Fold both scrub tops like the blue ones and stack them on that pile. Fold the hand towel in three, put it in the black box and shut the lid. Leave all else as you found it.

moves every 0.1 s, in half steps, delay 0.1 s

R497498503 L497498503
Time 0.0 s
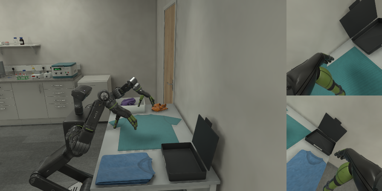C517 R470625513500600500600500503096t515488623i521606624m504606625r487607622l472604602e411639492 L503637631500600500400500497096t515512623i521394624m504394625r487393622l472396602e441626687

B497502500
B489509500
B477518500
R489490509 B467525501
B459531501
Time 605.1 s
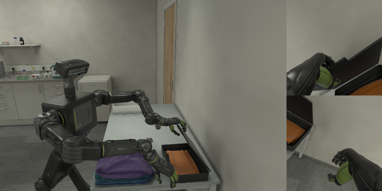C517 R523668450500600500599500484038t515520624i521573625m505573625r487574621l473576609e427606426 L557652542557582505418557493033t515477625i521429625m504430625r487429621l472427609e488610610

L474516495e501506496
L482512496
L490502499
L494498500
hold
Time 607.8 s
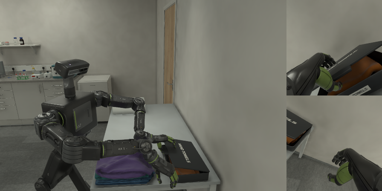C517 R523668450500600500599500483038t515520624i521573625m505573625r487574621l473576609e427606426 L539682539555584504417555493063t515492625i521414625m504414625r487414622l472411609e486625607

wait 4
Lt500500499
L499496501
hold
L499498501
hold
Lt500500501
L497500500501500501500
L496504502e503496494
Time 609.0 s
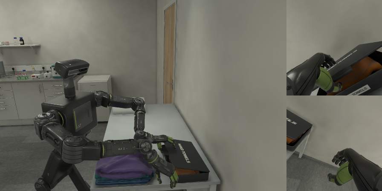C517 R523668450500600500599499483038t515520624i521573625m505573625r487574621l473576609e427606426 L539682539554584504416555493065t515493624i521414625m504414625r487414622l472411609e486626607

L496506502500500503500
L496508499
L494508500500500503500
L494508500500500503500t500498500
L494508500500500503500
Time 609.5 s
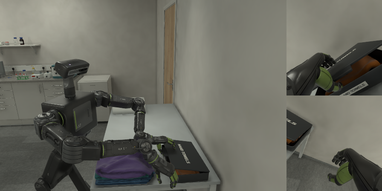C517 R523668450501600500599499483038t515520624i521573625m505573625r487574621l473576609e427606426 L538684539553585504415553493065t515494625i521414625m504414625r487414622l472411609e486626606

L493508499500500503500
L494508497500500503500t499499500
L494508497500500503500
L494508500500500503500
L494508500t500499500
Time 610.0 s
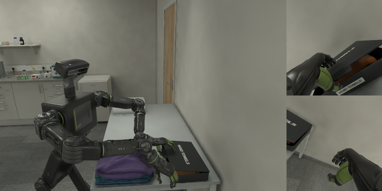C517 R523668450500600500599499483038t515520624i521573625m505573625r487574621l473576609e427606426 L537687539550586504414550493064t514493624i521414625m504414625r487414622l472411609e486627606

L497508500500500503500
L497508500
L497508500
L496508499499500501500
L494508500
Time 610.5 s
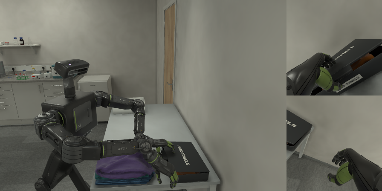C517 R523668450501600500599499483038t515520624i521573625m505573625r487574621l473576609e427606426 L537690539549587504413549493064t514492624i521414625m504414625r487414622l472411609e486628605

L494508500500498503500t501499500
L494508500
L493506502t501500500
L492508500
L490506499e503498494
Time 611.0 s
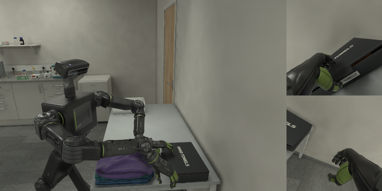C517 R523668450500600500599499483038t515520624i521573625m505573625r487574621l473576609e427606426 L535693539547588505412547492064t515492624i521414625m504414625r487414622l472411609e485630605

L490504499499500501500
L487500499
L487500499
hold
L496498499
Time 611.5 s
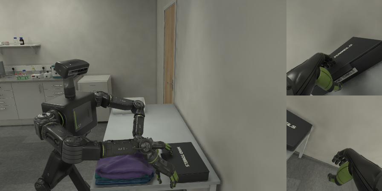C517 R523668450500600500599499483038t515520624i521573625m505573625r487574621l473576609e427606426 L533695539547588504412547492064t515492624i521414625m504414625r487414622l472411609e486630604

hold
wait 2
R494490500t500496500i500504501m499504500r500504500l500504500 L492482500501502501500t500504500i500497500m500496500r500496500l500497499
R490482502t500484500i500516501m499516500r500516500l500516499 L484466502t500513500i500487500m500487500r500487500l500491497
R486472503t500475500i500524500m500525500r500523501l499523496 L479446505500502503500m500487500
R483468506i500521500r500520500 L479434508500504506500r500491500l500492497
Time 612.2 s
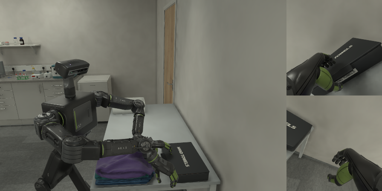C517 R522667450500600500599499483047t515516624i521578626m504578626r487579621l473581610e427605426 L531691539546589504412546493072t515497625i521409626m504410625r487409622l472408608e486629605

R482464505i500512499r500512500 L482428510500508508500e501456531
R480466506 L486428512500508508500e500452535
R479466505 L488428516500508508500e495454537
R480466503 L489428520499510510500e488456544
R480468503 L488428524499510510500e483460550
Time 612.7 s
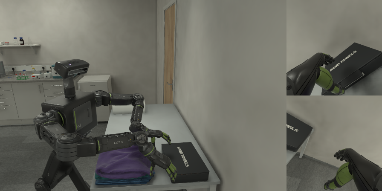C517 R518658451501600500599499483089t515495624i521599625m504599625r487600622l472599605e423601423 L527673541540592501408540498090t515506624i521401626m504401625r487400622l472400605e485618615

R479470505 L482432527500510508500e480462547
R479468505 L481436532502510507500e476462552
R479470505 L483440539502510507500e470466549
R480472503 L483442544500508508500
R480472503 L483442547500508508500
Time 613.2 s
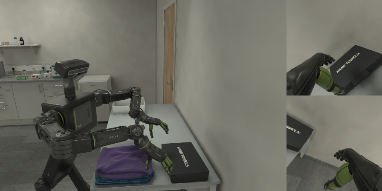C517 R513650452501600500599499483089t515495624i521600625m504599625r487600622l472599605e420597420 L523656549533594498406533508090t515506624i521401626m504401625r487400622l472400605e479607629

R479472502 L484446549502510507500
R479474502 L484452549500508506500
R483480500 L486462541500506506500
R487486502 L490472531502504504500
R493492499 L493484516
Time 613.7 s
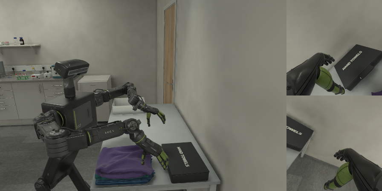C517 R508644453501600500599499483089t515495624i521600625m504599625r487600622l472599605e417594418 L519643562526596496405527515090t515506624i521401626m504401625r487400622l472400605e466603643

L496494504500502500500
hold
hold
hold
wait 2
R497498497 L496498499
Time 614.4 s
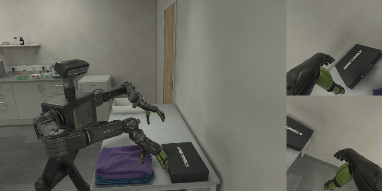C517 R508643453500600500599500483089t515495624i521600625m504599625r487600622l472599605e416594418 L518641564526597496405526516090t515506624i521401626m504401625r487400622l472400605e464603646

hold
hold
hold
hold
hold
